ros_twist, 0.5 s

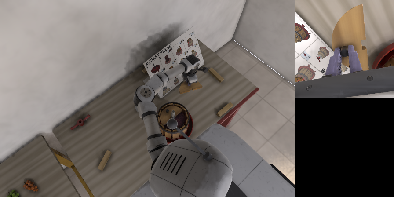R 603 -493 868, 1 0 -100, -92 40 -1, 16. Base. Camera 143 94 2147, 38 -23 -90, -63 -77 -8

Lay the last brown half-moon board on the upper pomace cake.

twist: {linear: {x: -0.115, y: 0.048, z: 0.164}, angular: {x: 0.00, y: 0.01, z: -1.08}}
gripper: {position: 0.000}
cmd_vel: {linear: {x: 0.000, y: 0.000}, angular: {z: 0.000}}
